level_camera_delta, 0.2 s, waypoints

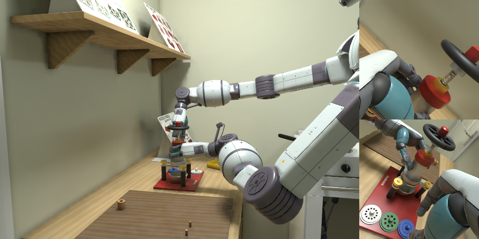R 3 289 1507, 0 100 0, -33 0 -95, 15, tips 22 33 153, 23 83 155, 9 54 93. L -3 308 1310, -47 35 81, 87 0 50, 42, tips 22 -26 153, 34 -88 155, 9 -89 154. Base. Camera 457, 0 12 99, 100 1 0

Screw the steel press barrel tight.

R500500501500500500499t500500500i500500500m500500500 L499501501500512500485t503466490i498519495m499517495 B500500500
